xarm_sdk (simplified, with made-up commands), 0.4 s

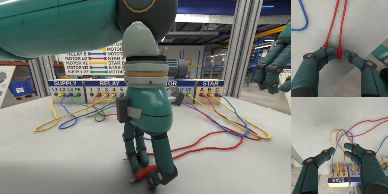R 441 -311 148, 23 0 -97, 1 100 0, 22, tips 0 -20 146, 12 19 147, -12 19 147. L 344 0 17, 0 0 -100, -84 -54 0, 22, tips 0 20 145, 12 -19 147, -12 -19 147. Base. Head 0 15. Camera 199 0 184, 97 0 -26, 0 -100 0
right.set_servo_cartesian([441.3, -310.9, 148.0, 179.7, 13.1, 179.6])
right.set_gripper_position(148)
right.move_thumb(0.0, -20.1, 145.5)
right.move_index(11.5, 19.1, 146.7)
right.move_middle(-11.5, 18.8, 146.6)
left.set_servo_cartesian([343.7, -0.3, 16.8, 179.8, 0.2, -57.4])
left.set_gripper_position(150)
left.move_thumb(0.0, 20.5, 145.3)
left.move_index(11.5, -19.0, 146.6)
left.move_middle(-11.5, -18.9, 146.7)
base.move(0.0, 0.0, 0.0)
head.move(0.0, 14.8)

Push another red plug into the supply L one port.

right.set_servo_cartesian([441.4, -310.9, 147.7, 179.8, 13.1, 179.6])
right.set_gripper_position(150)
right.move_thumb(0.0, -20.8, 145.2)
right.move_index(11.5, 18.7, 146.8)
right.move_middle(-11.5, 18.9, 146.5)
left.set_servo_cartesian([343.6, -0.3, 13.9, 179.8, 0.2, -57.4])
left.set_gripper_position(93)
left.move_thumb(0.0, 16.5, 145.2)
left.move_index(11.5, -14.7, 146.3)
left.move_middle(-11.5, -13.7, 146.4)
base.move(0.2, 0.1, 0.0)
